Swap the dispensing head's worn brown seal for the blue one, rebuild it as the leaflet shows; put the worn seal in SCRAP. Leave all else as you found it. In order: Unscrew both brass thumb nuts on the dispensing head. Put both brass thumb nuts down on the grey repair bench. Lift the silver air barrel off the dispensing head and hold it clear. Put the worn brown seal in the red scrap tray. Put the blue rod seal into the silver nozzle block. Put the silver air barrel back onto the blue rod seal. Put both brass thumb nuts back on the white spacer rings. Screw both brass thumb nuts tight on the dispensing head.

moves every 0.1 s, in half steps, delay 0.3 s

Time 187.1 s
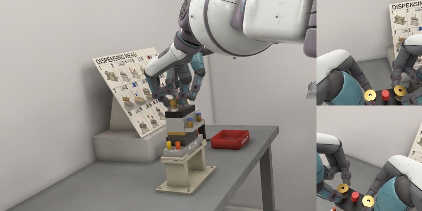C511 R513546514485591462407500537008t521538653i523579654m509554585e643514587 L505548496515592536593499464007t521461653i523421654m509446585e555506356

R504500495503568499500e454464442 L495500507503568499500m500499498e475516544
R502500494503570499500m500502498 L495500507503570499500e470516557
R502498494503566499500t501507499i501495499m500501499 L497500507501564498500t501495499i501506499e470514563
R501500496503540499500t500502500i500499500m500500501 L499500504501540498500t500499500i500502500
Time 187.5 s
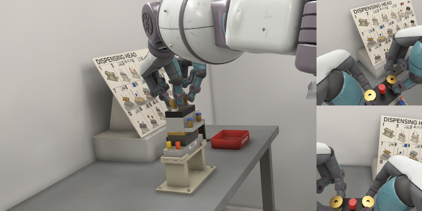C511 R513546513468591474436499576008t521537653i523578654m509554580e638507580 L505548497531592525565499424007t521461653i523421655m509446581e553509360

R500500500503508497500t501500500i500501500m500499501 L501500503500506500500t500501500i500499500m500501501
R499500504501470496500t501499500m500499501 L503500497500468500500
R497500507501440498500i500501500e541516556 L504500495500440500500t500501500i500499500
R497502507499428497500t501499500i500501500e553526569 L505500493500428500500i500499500
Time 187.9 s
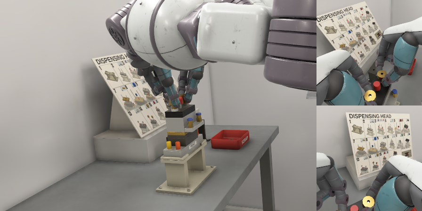C511 R513546513459591489472499596009t520537653i523578655m509555579e629502569 L504547497539591511528500404008t521461653i523420655m509445580e547512371

R497500507499428497500t500497500i499504500e550534560 L507498494500428500500t500503500i499497500e529488447
R496500505498430499500t500494499i499505500m500500503e543526550 L506498496501432503500t500504500i499495500
R494502504497432501500t500496499m500500507e535522543 L506502496499432502500
R494502504497432501500t500498500m500499509 L508498497499432502500t500504500i500499500m500500504
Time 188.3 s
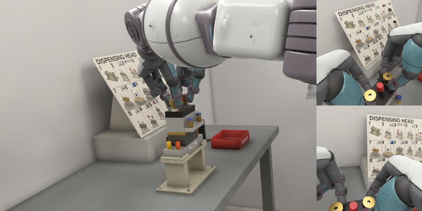C511 R513546513467592478442499581011t521535654i523580655m509554580e636505577 L504548497534591523559499419010t521463653i523419655m509446580e552510361

R494502504496430499500i500501500m500500506 L507500498499432502500m500500508
R492500503496430499500t500501500m500501506 L506498500499430502500t501499500m499500511e496478516
R490500503498430499500t500504500i500496500 L506500500499430502500t501495500i501504500e485488533
R492500499498430499500t500506500i500493500 L506500500499430502500i501508500
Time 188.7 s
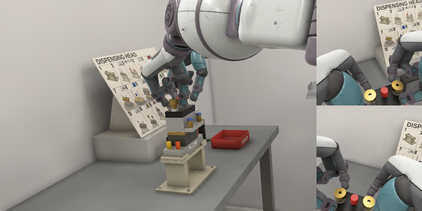C511 R513546513482592465410499544018t521531653i523585655m509554587e642510585 L505548496519591536590498457016t521467653i522414655m509446581e555507355

R493500497496430499500i501491500 L506500502499430502500t500496500i500505500
R494500498496446500500t500504500i500495500 L505496504499446502500t500500501e482468558
R498500499497472501500t500501500i500499500e474530477 L503500503497474501500t500498499i500503499
R503500499500508500500t501505499i501497499m500500498 L500500500497508501500t501495498i501506498m501500497
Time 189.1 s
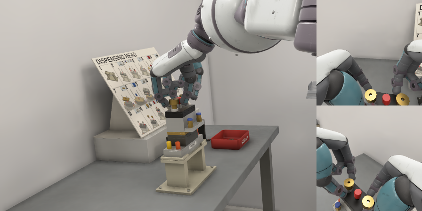C511 R512546514502592462400500495014t521534653i523582655m509555592e639521584 L506548496499591541600499506012t521464653i523418655m508446592e554503361

R504502500500544500500t501508498i501493498m500499496 L497500497497542501500t501490497i502510497m501500496
R508500501500564500500t501509498i501492498e546456541 L495498496500564500500t501491498m500500496
R509500499499570502500t501510498i501491498m500500496e541446533 L494498498500570500500i501509498m500500496
R507500498499570502500m500500496e524456516 L494498500503572499500m500500496
